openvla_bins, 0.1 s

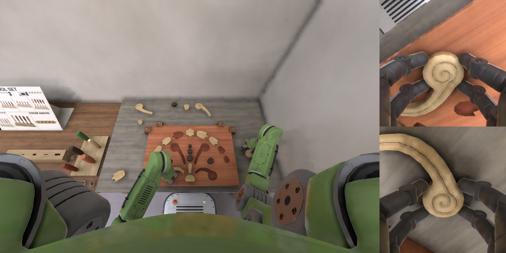R 357 159 854, -1 50 87, 71 61 -35, 34, tips 18 -24 147, 18 25 147, -18 26 147, -18 -25 146. L -121 259 761, -3 50 87, -83 -49 26, 33, tips 19 25 146, 18 -24 146, -18 -24 146, -18 26 146. Base. Head 0 60. Camera 839, 0 -50 -87

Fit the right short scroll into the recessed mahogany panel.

128 128 128 128 128 128 36 128 133 126 128 120 125 128 120 125 128 136 126 128 128 128 128 128 128 72 128 129 128 128 128 128 128 126 128 128 129 128 128 128 128 128 128
